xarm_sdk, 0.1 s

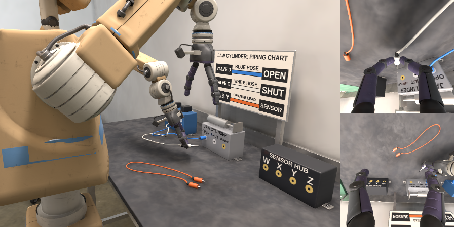R 404 -67 290, 0 0 -100, 0 100 0, 126, tips 0 -74 146, 0 74 147. L 473 113 63, 35 -24 -90, 55 84 0, 10, tips 0 13 146, 0 -14 146. Base. Camera -28 -675 426, 46 85 -25, 88 -48 1
right.set_servo_cartesian([404.0, -67.4, 290.0, -179.9, -0.1, -180.0])
right.set_gripper_position(850)
right.move_thumb(0.0, -74.4, 146.1)
right.move_index(0.0, 73.6, 146.7)
left.set_servo_cartesian([472.5, 112.9, 62.9, -179.7, 25.2, 147.1])
left.set_gripper_position(66)
left.move_thumb(0.0, 12.9, 145.9)
left.move_index(0.0, -13.5, 146.2)
base.move(0.0, 0.0, 0.0)

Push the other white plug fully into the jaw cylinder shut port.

right.set_servo_cartesian([404.1, -67.7, 289.9, -179.9, 0.0, -180.0])
left.set_servo_cartesian([486.9, 108.3, 62.3, -179.6, 25.1, 156.1])
left.set_gripper_position(0)
left.move_thumb(0.0, 8.5, 144.3)
left.move_index(0.0, -7.4, 144.0)
base.move(0.2, 0.0, 0.0)
